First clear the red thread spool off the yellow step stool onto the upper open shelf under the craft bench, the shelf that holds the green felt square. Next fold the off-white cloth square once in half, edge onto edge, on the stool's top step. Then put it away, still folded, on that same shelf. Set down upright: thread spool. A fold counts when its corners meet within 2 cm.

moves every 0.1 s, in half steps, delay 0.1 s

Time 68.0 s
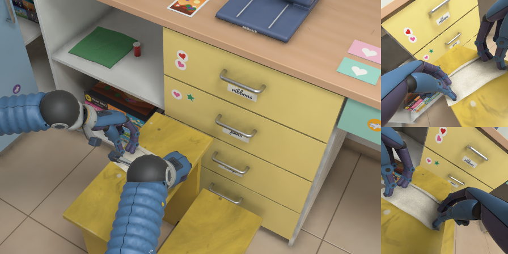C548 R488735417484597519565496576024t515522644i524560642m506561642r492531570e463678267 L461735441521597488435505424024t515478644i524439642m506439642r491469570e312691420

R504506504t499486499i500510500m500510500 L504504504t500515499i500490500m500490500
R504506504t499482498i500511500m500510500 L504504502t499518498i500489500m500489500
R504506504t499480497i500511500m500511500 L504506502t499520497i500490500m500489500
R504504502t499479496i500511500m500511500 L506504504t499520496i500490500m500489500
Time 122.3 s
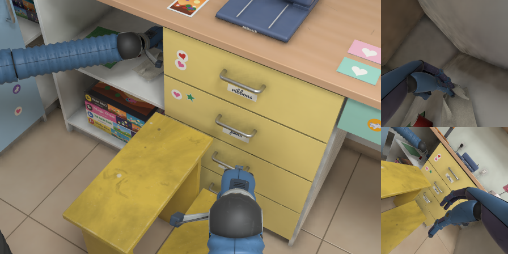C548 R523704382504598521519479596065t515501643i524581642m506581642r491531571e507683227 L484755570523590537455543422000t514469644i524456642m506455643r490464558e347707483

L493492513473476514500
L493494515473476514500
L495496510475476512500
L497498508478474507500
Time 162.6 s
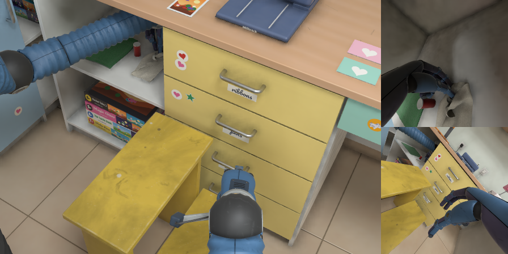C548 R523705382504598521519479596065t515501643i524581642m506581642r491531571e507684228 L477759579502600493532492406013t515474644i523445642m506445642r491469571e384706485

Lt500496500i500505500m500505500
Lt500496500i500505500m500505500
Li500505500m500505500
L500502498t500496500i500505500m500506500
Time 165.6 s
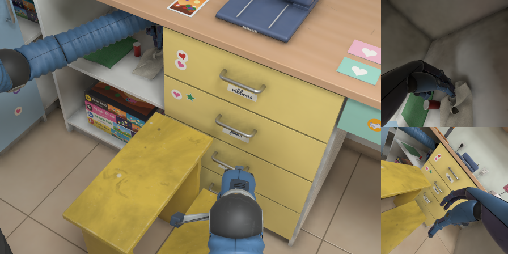C548 R523705382504598521519479596065t515501643i524581642m506581642r491531571e507684228 L477753580500600502529502404000t515469644i524459642m507458643r491464558e381705486

L502492506533512508500
L500494504531512508500
L500500498520510507500
L499506492
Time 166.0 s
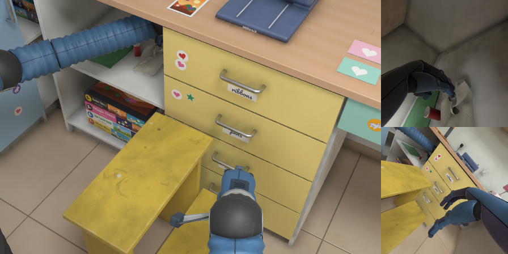C548 R523705382504598521519479596065t515501643i524581642m506581642r491531571e507684228 L477752583495596526519527406000t515469644i524459642m507458643r491464558e376706486

L499508488500502500500
L499510484494502498500
L499510484490500497500
L501508486488498497500e506502498
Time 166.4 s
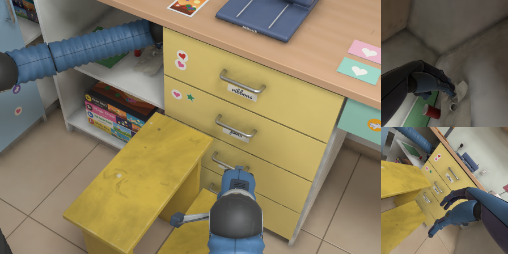C548 R523705382504598521519479596065t515501643i524581642m506581642r491531571e507684228 L477754581495596528516529406000t515469644i524459642m507458643r491464558e373707485

L501506486484496497500e512500499
L501502488480494495500
L501504488480492495500
L501504486480492495500
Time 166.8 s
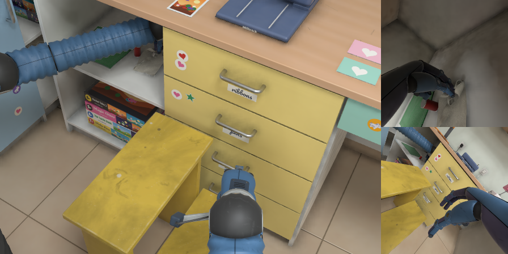C548 R523705382504598521519479596065t515501643i524581642m506581642r491531571e507684228 L477756578497599517520517403000t515469644i524459642m507458643r491464558e375707485

L501504486480494495500
L501502488482494497500
L499500492488496499500
hold
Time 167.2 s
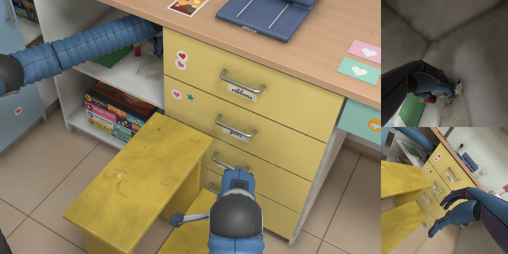C548 R523705382504598521519479596065t515501643i524581642m506581642r491531571e507684228 L477758574500600502525502403000t515469644i524459642m507458643r491464558e378708484

L500500498
hold
L500498498500498500500t501486499i498505498m499507496
L500500498500494500500t501496501i500494501m500496499r500501502
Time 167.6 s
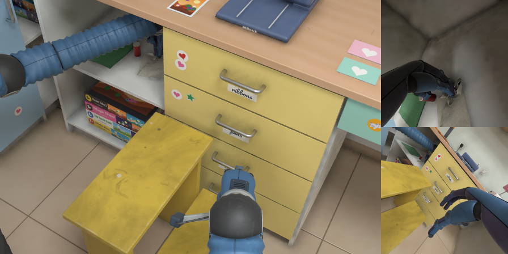C548 R523705382504598521519479596065t515501643i524581642m506581642r491531571e507684228 L477758574500600500526500403000t515469644i524459642m507458643r491464558e379708484

L500500500498490500500t500515501i503477502m500477501r500502506
L498500500496488498500t500528499i501464501m500464501r500504511
L496500502496488498500t500531498i500470500m499472500r500503510
L496500502498486500500t501524496i498481498m499483498
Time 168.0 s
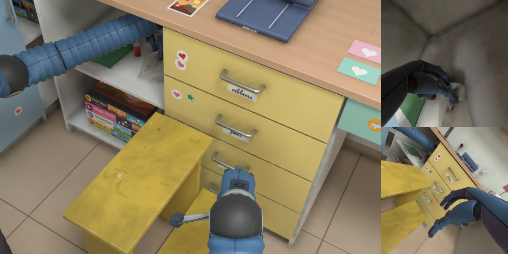C548 R523705382504598521519479596065t515501643i524581642m506581642r491531571e507684228 L477758574501600497533497406043t515488644i526430644m507429644r491468567e381708483

L498498504498486500500t501515497m500493499
L496498504496488498500t500504499i499495499
L494498506496488498500t499497500i499496500
L496498504t500495501i499501500m500502499
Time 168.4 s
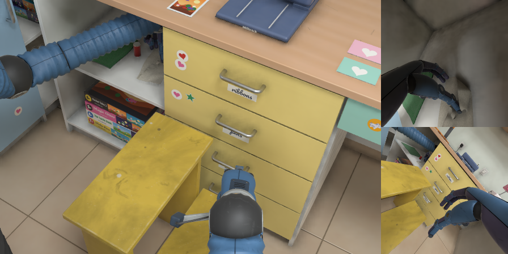C548 R523705382504598521519479596065t515501643i524581642m506581642r491531571e507684228 L476758575502600495542495409070t515504642i524419641m507419642r491469570e384708483

L496498504t500492502i500506500m500505499r500499497
L496498506t500488503i500509500m500508499r500500496
L496500504t500491502r500500496
L496498504i500504500m500504500r500499496
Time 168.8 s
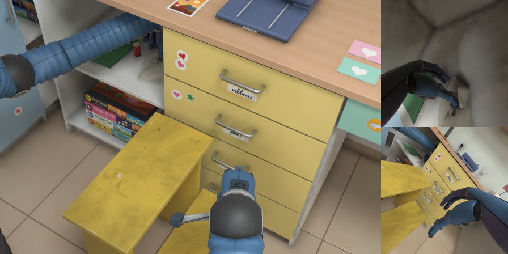C548 R523705382504598521519479596065t515501643i524581642m506581642r491531571e507684228 L476758576502600495544494410053t515493645i523425641m507425641r491468567e385708483

L496498504t500498499i500502500m500502500r500499496
L496500504t500499500
L498500504i500501501m500501501r500499498
L498498504i500501501m500502501r500499500
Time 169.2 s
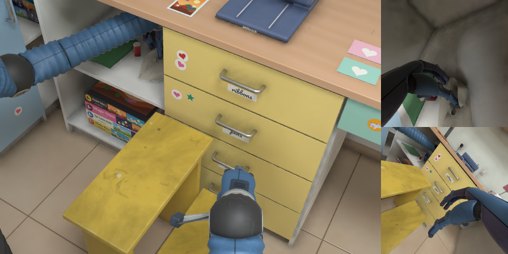C548 R523705382504598521519479596065t515501643i524581642m506581642r491531571e507684228 L475759577502600494544494410049t515493644i523429641m506428641r491467563e385707483

L496498504t500499500m500501501r500500502
L496500506r500501503
L498500506r500501503
L498500504m500501500r500501503
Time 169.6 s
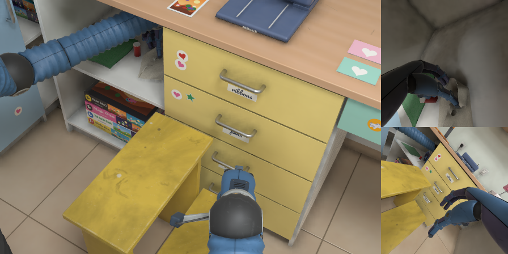C548 R523705382504598521519479596065t515501643i524581642m506581642r491531571e507684228 L474759579502600494544494410048t515493644i523431642m506429642r491467565e385707484

L496500504
L496500504r500500502
L498500502
Lr500500501
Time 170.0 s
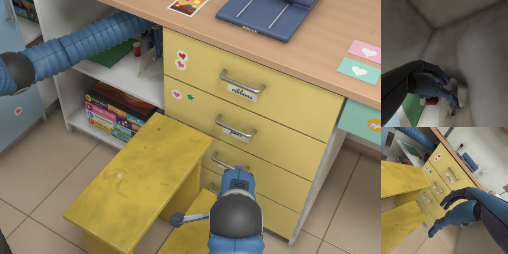C548 R523705382504598521519479596065t515501643i524581642m506581642r491531571e507684228 L474759580502600495544494410047t515493644i523432641m506430642r491468568e385706484

L500498500
L500490500t500499500
L500480498r500500501
L500472498i501500500
L500470498
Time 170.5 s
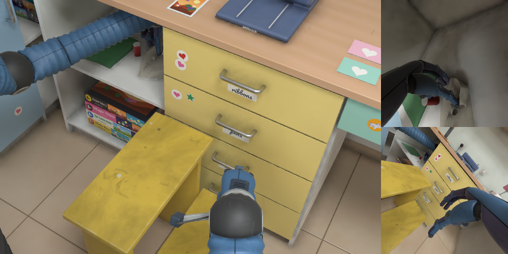C548 R523705382504598521519479596065t515501643i524581642m506581642r491531571e507684228 L473757580502600494544494410047t515492644i523430642m506430642r491468569e385706484

L500478500t500499500i500496500m500496500r500501502
Lt500503500i500492500m500492500
Lt500506499i500490500m500490500
L500496498t500506499i500493500m500492500
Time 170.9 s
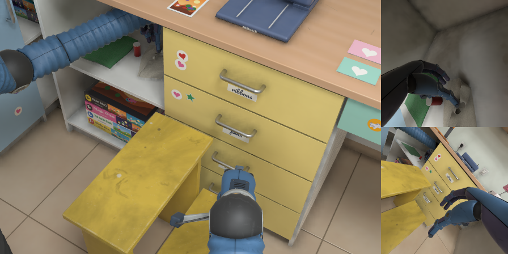C548 R523705382504598521519479596065t515501643i524581642m506581642r491531571e507684227 L473754580502600495543494410054t515494644i524424642m506424642r491469571e384705485

Lt500504499i500496500
hold
hold
L494492502506514502500t500496500i500504500m500504500e476496508
L486488505512528503500t500493501i500507500m500507500
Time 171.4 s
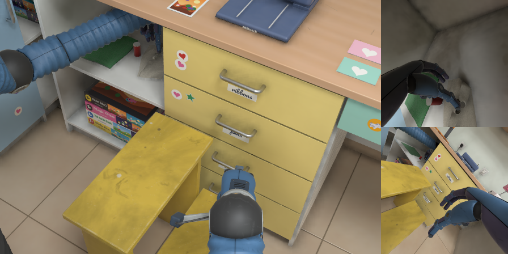C548 R523705382504598521519479596065t515501643i524581642m506581642r491531571e507684227 L473754580502600495543494410064t515498643i524419642m507418642r491469571e384705485

L482486505516534503500t500490501i500510500m500510500
L484488503516534503500t500490501i500511500m500511500
L482488505514532503500t500489500i500511500m500511500
L484490505512528503500t500499500i500501500m500501500
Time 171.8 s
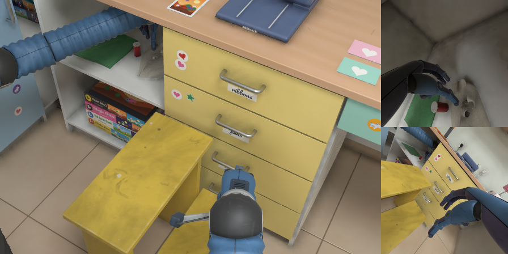C548 R523705381504598521519479596065t515501643i524581642m506581642r491531571e507684227 L470752582500600505522505403043t515488644i524430642m506429642r491469571e372704487

L490492503508518501500t500494500i499502499m500502499r500499498
Lt500498500i500502500m500502500r500499500
L500496500t500496500i500504500m500505500
Lt500498500i500504501m500504501r500500501
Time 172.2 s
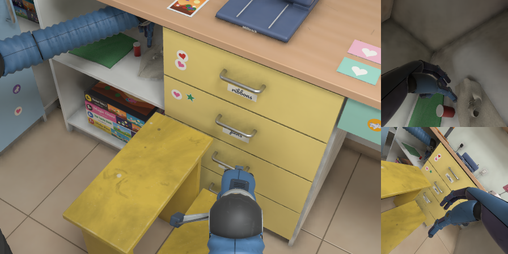C548 R523705381504598521519479596065t515501643i524581642m506581642r491531571e507684227 L468751583499599511508511401031t515480644i523435642m506434642r491468570e365703488

R502498498 Lt500495500i500501499m500501499
Lt500490501i500503499m500503499r500500497
Lt500501500i500501500m500501500r500501500
hold
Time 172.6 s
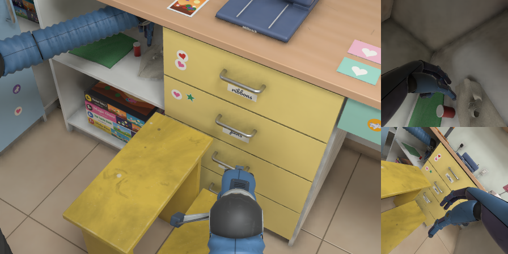C548 R523705382504598521519479596065t515501643i524581642m506581642r491531571e507684227 L468751583499599511509511401022t515475645i524438641m506438641r491468570e365703488

hold
hold
hold
L502498498
hold
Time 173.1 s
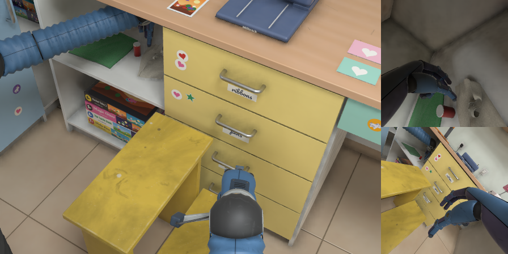C548 R523705382504598521519479596065t515501643i524581642m506581642r491531571e507684227 L468751583499599511509511401025t515479644i524439642m506439642r491469571e365703488

hold
hold
L507496481496506500500t500497500i500503500m500504500
L512498465494512500500t500495500i500505500m500505500
L515500455494516500500t500495500m500505500
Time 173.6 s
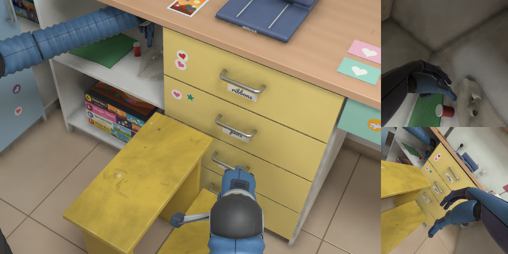C548 R523705381504598521519479596065t515501643i524581642m506581642r491531571e507684227 L469751582500600510507510401024t515478644i524439642m506439642r491469571e365703488

L515502451492516501500t500495500i500505500m500505500e486504497
L517500451492516501500t500496500i500505500m500505500
L517500453492516501500t500496500i500505500m500505500
L517502457492516501500t500496499i500505500m500505500
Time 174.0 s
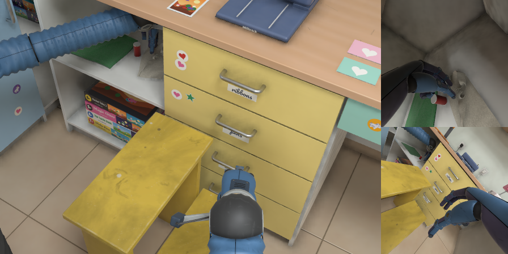C548 R523705381504598521519479596065t515501643i524581642m506581642r491531571e507684227 L472752571500600505495505400011t515472644i524446642m506447642r491469571e361704488

L514506463492514501500i500505500m500505500
L508512473494508500500t500496499i500505500m500505500
L507518481494502500500t500495500i500504500
L505520488t500495499
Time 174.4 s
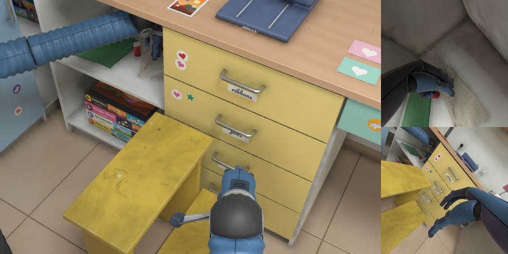C548 R523704381504598521519479596065t515501643i524581642m506581642r491531571e507684227 L475754564500600500486500401000t515467644i524453642m506453642r491469571e360705487

L503520492496500500500t500495500i499502499m500502499r500499499
L502512496t500491500i499504498m499505498r500499497
Lt500493499r500500496
Lt501488499i498506498m499506497r500500496
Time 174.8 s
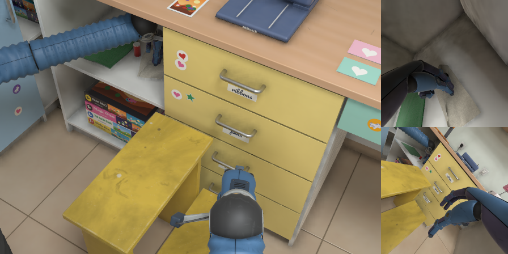C548 R523705381504598521519479596065t515501643i524581642m506581642r491531571e507684227 L475758562499600497486497401000t515464644i524454642m506455642r491468569e361707485

Lt501486498i498507497m500507496r500499496
Lr500499496
Lr500499497
L500498500r500499497
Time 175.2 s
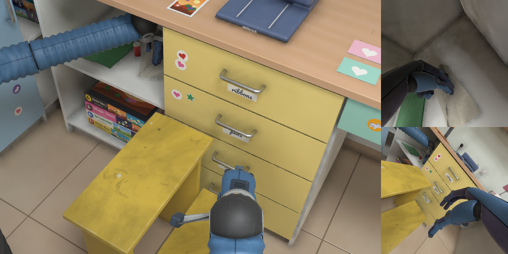C548 R523704381504598521519479596065t515501643i524581642m506581642r491531571e507684227 L476758562499600497486497401000t515462643i524455642m506456642r491468564e361707485

L500500500r500499497
L502502498r500499497
L502502498r500499497
Lr500498498
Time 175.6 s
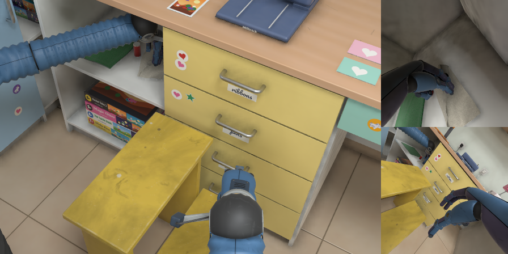C548 R523705381504598521519479596065t515501643i524581642m506581642r491531571e507684227 L476759562499600497486497401000t515462643i524455642m506456642r491466560e361707485

hold
hold
hold
Li498507497
L500502498
hold
Lt501486498
hold
Lm499507497
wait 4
L502502504502500500500t501488499i498505498m500505497
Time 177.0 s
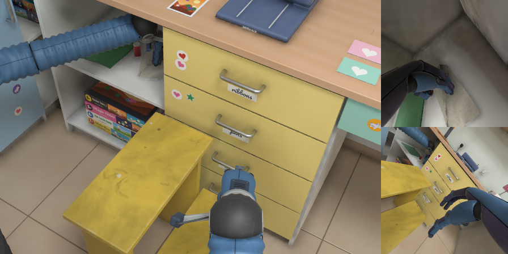C548 R523704381504598521519479596065t515501643i524581642m506581642r491531571e507684228 L476759562500600497486497401000t515462643i524455642m506456642r491464558e361708485

L503502508504500500500t500507504i501489502m501487502r500502503
L501502508504494500500t500534504i502464503m501460503r500502506
L499504508502486500500t500550498i501450500m500455501r500503511
R500500500 L498510504498482500500t501546494i499466499m500461498r500503509
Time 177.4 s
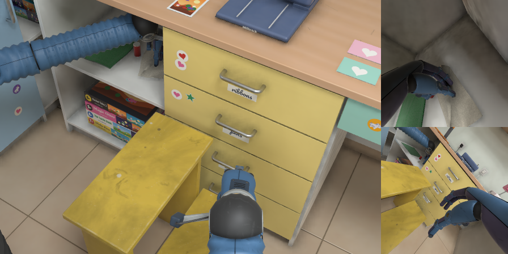C548 R523704381504598521519479596065t515501643i524581642m506581642r491531571e507684228 L476758564500600499489499401031t515477648i526431645m507430645r491467563e362707485

L500512502498482500500t501536490i497480497m500477497
L498508502500482502500t502521492i498490498m500481498r500500502
L498506504500482502500t500506498i498492498m500488499
L496504504498482500500t499498502i499495499
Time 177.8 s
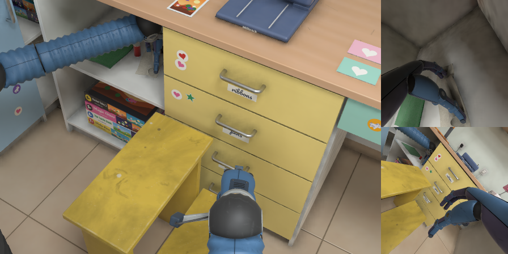C548 R523705381504598521519479596065t515501643i524581642m506581642r491531571e507684228 L475759565500600499502499400106t516522638i524401642m506400641r491469570e366709484

L496502506498484500500t499496503i499498500
L496502504498484500500t499498500i499500500m500498501
L496502504498482500500t500502499i500502500m500500501
L494502504498482502500t500498500i500503501m500505502
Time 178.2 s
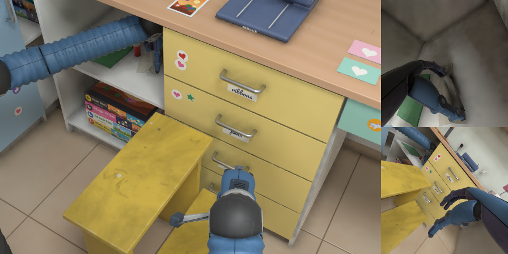C548 R523704381504598521519479596065t515501643i524581642m506581642r491531571e507684228 L475759566501600499514499401106t515518641i523398641m507396641r491468570e369710483

L494502502498484502500t500495501i501504501m499504501
L496504502498488500500t500489502i500506501m499506501r500500497
L498504504t500486503i500508501m499508501r500500496
L498504504t500489502
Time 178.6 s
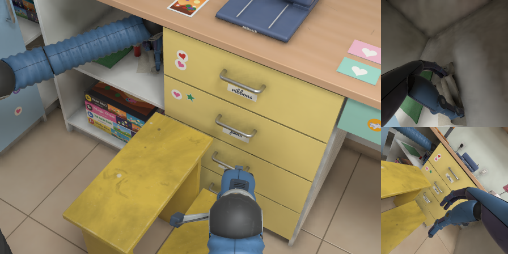C548 R523704381504598521519479596065t515501643i524581642m506581642r491531571e507684228 L474759568501600499524499403094t515510643i524403642m507401641r491468569e372711482

L496504504t500494500r500499496
L498506504t500499499i500502500m500501500r500499496
L498506504t500501501i500503499m500502500
L498506502t500502500r500499497
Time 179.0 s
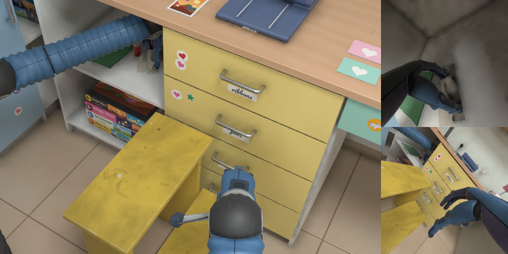C548 R523704381504598521519479596065t515501643i524581642m506581642r491531571e507684228 L474758569501600499524499403084t515506645i524408643m506406642r491467564e372710482

L498506502500500502500t500500498
L496506504r500499500
L496506504502500500500t500499498r500501503
L498506504m500499501r500501504
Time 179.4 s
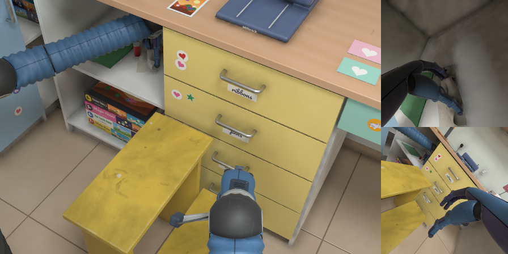C548 R523705381504598521519479596065t515501643i524581642m506581642r491531571e507684228 L473759570500600499524499403082t515507643i524411642m506409641r491466562e373710483

L498504504r500501504
L498504504
L498504504t500499500r500501502
L498504504500500500500
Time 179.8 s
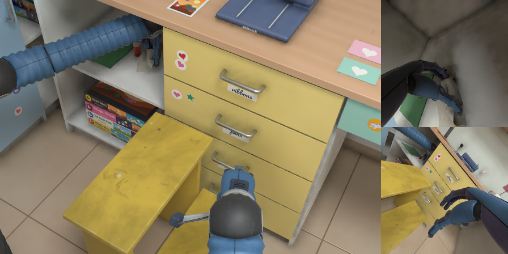C548 R523704381504598521519479596065t515501643i524581642m506581642r491531571e507684228 L473759571501600500524500403082t515508642i524411642m506410641r491468567e373710483

L498506506r500500501
L496504504r500500501
L496504504500500502500i500500501
L498506504r500500501
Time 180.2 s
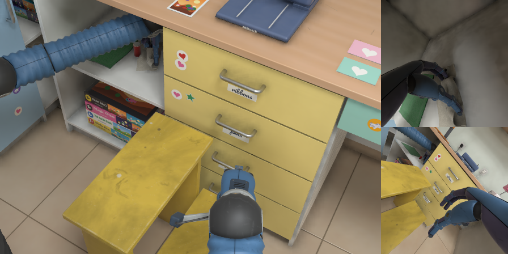C548 R523704382504598521519479596065t515501643i524581642m506581642r491531571e507684228 L473759573500600501524501403083t515508641i524410642m506410641r491468568e373710483

L498506504m500499501
L498506504
hold
L498506500
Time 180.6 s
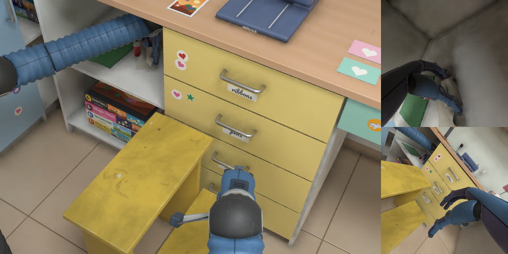C548 R523704381504598521519479596065t515501643i524581642m506581642r491531571e507684228 L472759574500600501524501403082t515508641i524412642m506410642r491468569e373709483

L498504500
L500496498
L500486498
L500476498e498490506
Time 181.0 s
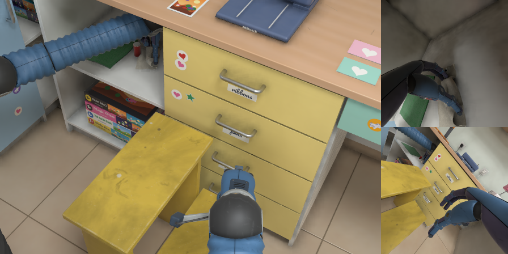C548 R523705382504598521519479596065t515501643i524581642m506581642r491531571e507684228 L472758574500600501524501403082t515507642i524411643m506409642r491468569e373709484

L500470498e499488508
L500478498
Lt500504502i500495500m500497500r500500502
Lt500507501i500492500m500493500
